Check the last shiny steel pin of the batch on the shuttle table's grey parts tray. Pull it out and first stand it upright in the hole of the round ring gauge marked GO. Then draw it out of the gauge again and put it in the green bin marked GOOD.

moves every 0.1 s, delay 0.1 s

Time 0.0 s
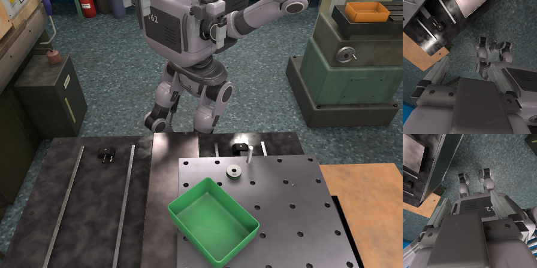C546 R445620509500600500426500567094e396598550 L507627467500600500426500567094e573596483

hold
L503503495500497500500
L507507486500493500500
L513512476500489500500
L516516468500487500460e508516493
L518517465500486500460e508511499
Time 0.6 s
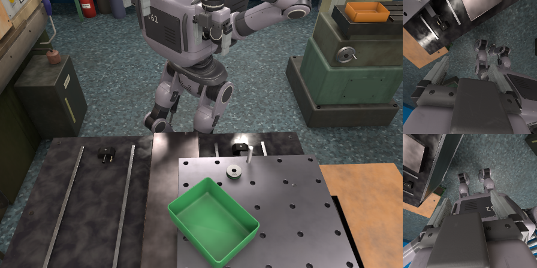C546 R445620509500600500426500567094e396598550 L512632458500600500417500556094e576602480

L518518464500485500460e506503505
L518519464499483500500e504503503
L519518464499483499472e503507498
L519518463499482500500e502508494
L518519463499482500500e501507493
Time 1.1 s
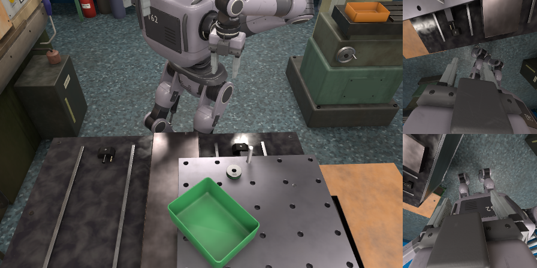C546 R445620509500600500426500567094e396598550 L522642438500600500404500527042e578605480

L519519464499482500500e499506492
L518518464499482500500
L519518463500482499500
L519519464500483499500
L518521465499483500500
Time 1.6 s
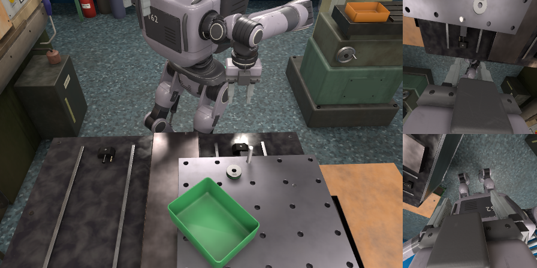C546 R445620509500600500426500567094e395598550 L532652418500600501400500493042e576609474

L517523466499484500500
L515527470499486500500
L513532475499487500500
L510531481499489500500
L505525488499493500500
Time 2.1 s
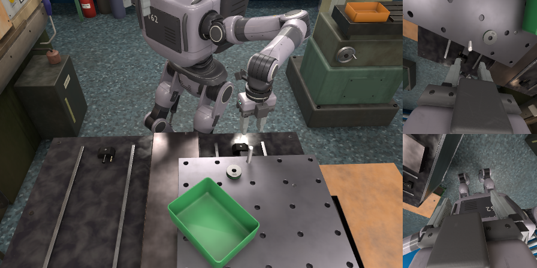C546 R445620509500600500426500567094e395598550 L541668403500600500405500467042e574615467

L502516495500496500500
hold
hold
hold
hold
L499512499
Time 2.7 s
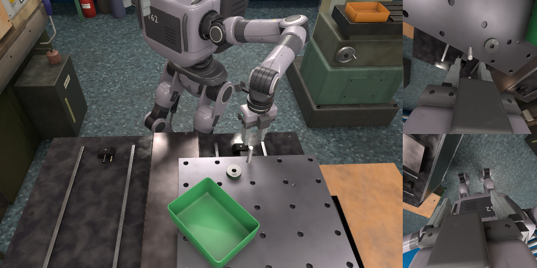C546 R445620509500600500426500567094e396598550 L541672402500600500407500464042e574617466

L499524499
L500531499
L500532499
L500528500
L500521500
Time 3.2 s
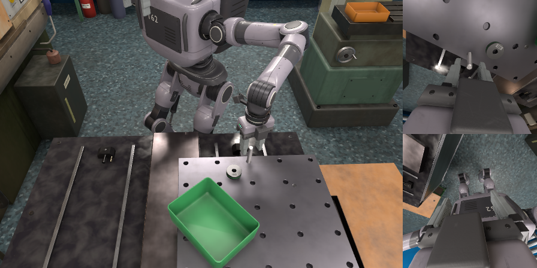C546 R445620509500600500426500567094e396598550 L541686401500600500407500464042e575623464

L500511500
hold
hold
L499499500499500500460
L499500500500500500460
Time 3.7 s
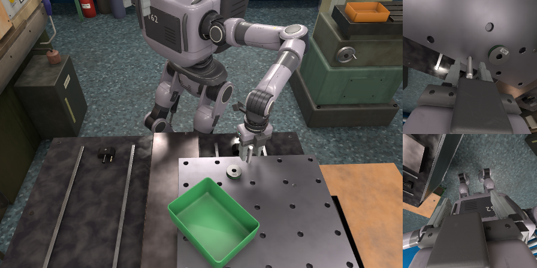C546 R445620509500600500426500567094e396598550 L541690401500600500407500464042e575624464

L500500500500500500460
hold
L500500500500500500466
L500500500
hold
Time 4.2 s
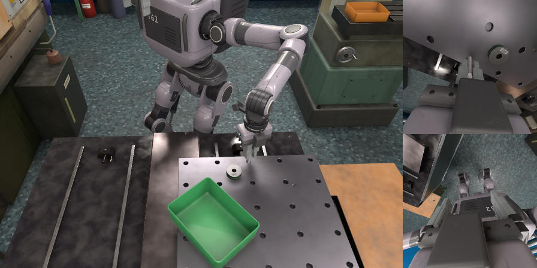C546 R445620509500600500426500567094e396598550 L541690401500600500407500464013e575624464

hold
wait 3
L500492500
L500482500
L498470499499500499500e497486503
L494465496497500499500e495483502
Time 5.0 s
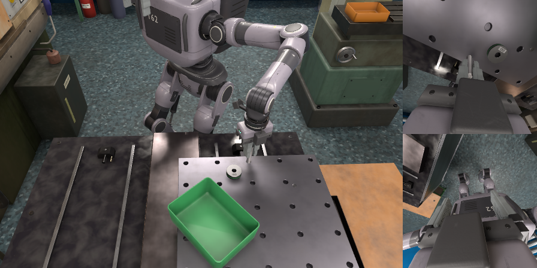C546 R445620509500600500426500567094e396598550 L541685401500600500407500464013e575621465

L483478486492500497500e490488496
L472496477486500495500e484490489
L471507477484500494500e483490490
L477507483485500495500e487491493
L487504491491500497500
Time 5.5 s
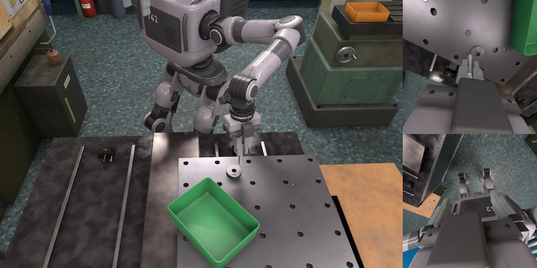C546 R445620509500600500426500567094e396598550 L530679393509598480407501464013e567615461

hold
hold
L500500500
hold
hold
L500502500
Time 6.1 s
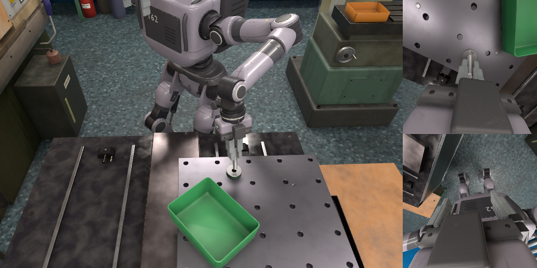C546 R445620509500600500426500567094e395598550 L528679391510596474407500464013e566614461

L500505500
L499506500
L499506500
L499505500
L499505500
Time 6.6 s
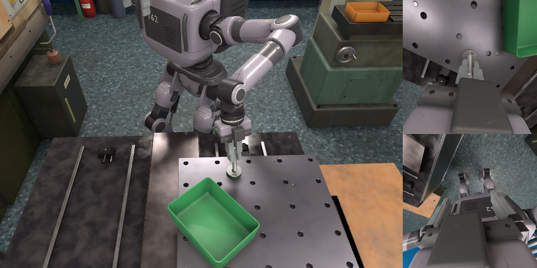C546 R445620509500600500426500567094e395598550 L527682391510596474407500464013e566615460

L499504501
L501503502
L501503502
L499503502
L498503503
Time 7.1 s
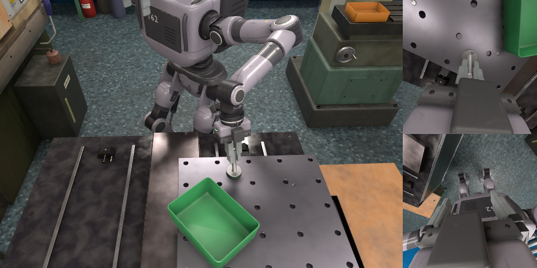C546 R445620509500600500426500567094e395598550 L527683391510596473407500464013e566615460

L498502504
L500501502502500501500
L501501500506500503500
L502501498509500503500
L501501498510500503500
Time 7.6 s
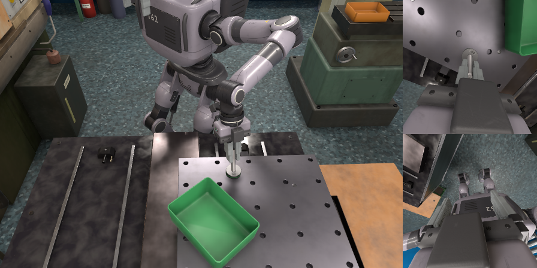C546 R445620509500600500426500567094e395598550 L527683392508598479407500464013e565616459

L502501498510500503500
L502501498509500503500
L502501497509500503500
L501501497509500503500
L501502498506500502500
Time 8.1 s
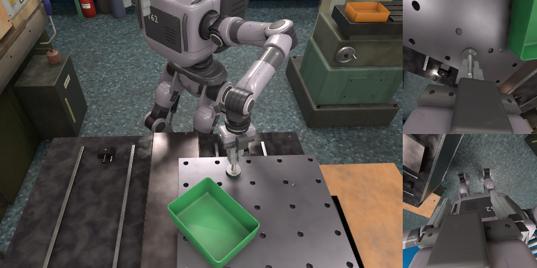C546 R445620509500600500426500567094e395598550 L528683390501600497407500464013e560617454

L500502499502500501500
L500503499
L500505499
L500506499499500500500
L500506500
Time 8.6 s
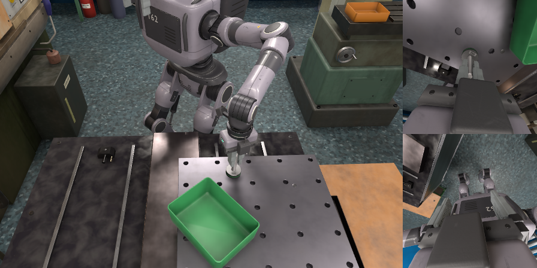C546 R445620509500600500426500567094e395598550 L528685390500600501407500464013e559618454

L500505500
hold
hold
L500502500500500500517
hold
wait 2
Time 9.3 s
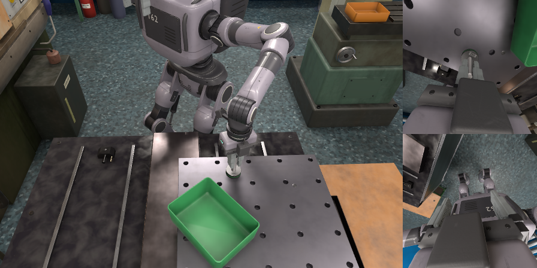C546 R445620509500600500426500567094e395598550 L528686390500600500407500464013e559618454

hold
hold
hold
hold
L500499499495500498500
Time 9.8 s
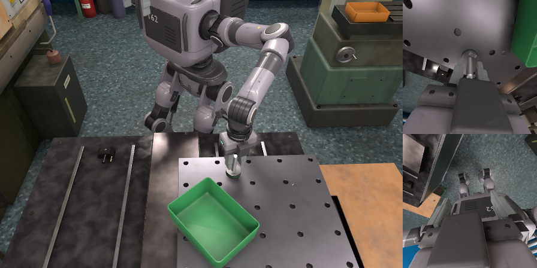C546 R445620509500600500426500567094e395598550 L528687390500600500407500464030e559618454

L500498499491500496500
L500497499488500496500
L501497498487500495500
L501497497486500494500
L501496497484500494500
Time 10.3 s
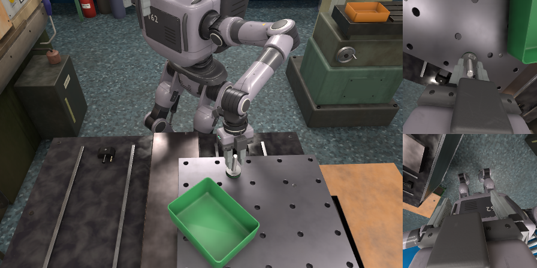C546 R445620509500600500426500567094e395598550 L528686389509597478407500464030e564616458

L501496498484500494500
L501496498484500494500
L501496498484500494500
L501496498484500494500
L500496498485500495500
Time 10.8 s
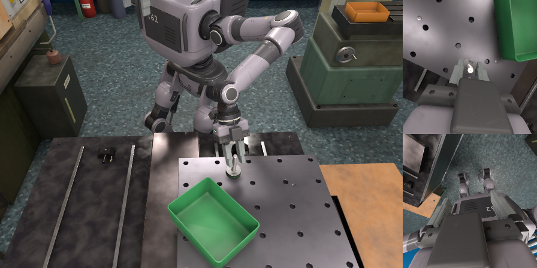C546 R445620509500600500426500567094e395598550 L529683388520584449407500464030e566611462

L500496499487500495500
L500497499488500495500
L500498499490500496500
L500499499494500498500
hold
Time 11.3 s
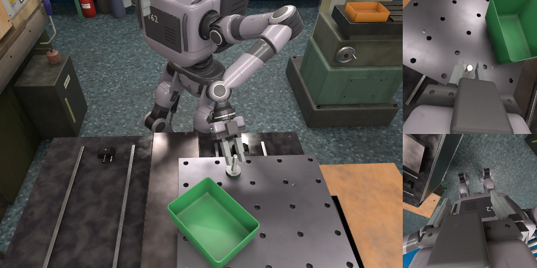C546 R445620509500600500426500567094e395598550 L528682387525571434407500464030e565609462

hold
hold
L500500500500500500470
hold
hold
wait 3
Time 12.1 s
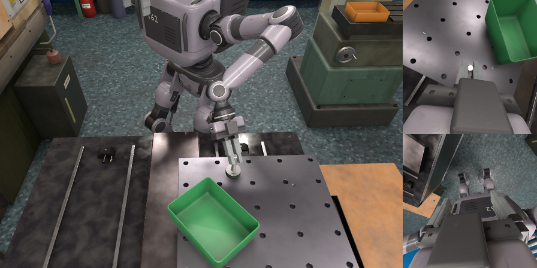C546 R445620509500600500426500567094e395598550 L529682387525570434407500464013e565609462

hold
hold
L500495500
L500489500
L500484500
L500482500
